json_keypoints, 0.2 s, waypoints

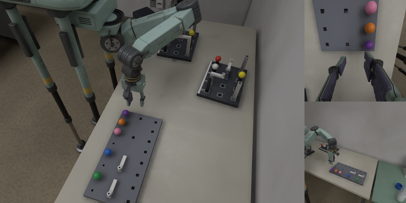R 412 -237 101, 1 0 -100, -100 2 -1, 44. Base. Camera 667 -814 876, -19 60 -78, 96 28 -1
{"arm": {"points": [411.3, -236.9, 221.3, 444.4, -237.2, 101.6, 380.2, -236.1, 101.1]}, "base": [0.0, 0.0, 0.000]}

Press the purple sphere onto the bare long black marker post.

{"arm": {"points": [380.0, -256.6, 204.3, 411.9, -257.5, 84.3, 347.7, -257.0, 84.4]}, "base": [0.0, -0.1, 0.000]}
